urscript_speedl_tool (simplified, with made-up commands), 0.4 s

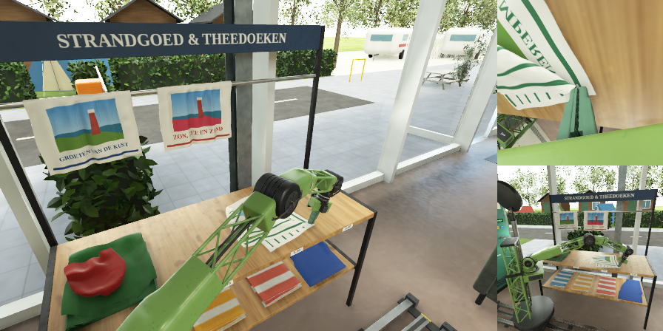R 302 847 1008, -34 93 -16, 84 37 40, 2. Base. Camera 1633, 0 46 89, 100 0 0

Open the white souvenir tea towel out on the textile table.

speedl(in_tool([0.001, 0.002, -0.012, 0.00, 0.00, 0.00]), a=5)
rq_move(172)
set_base([0.000, 0.000, 0.000])
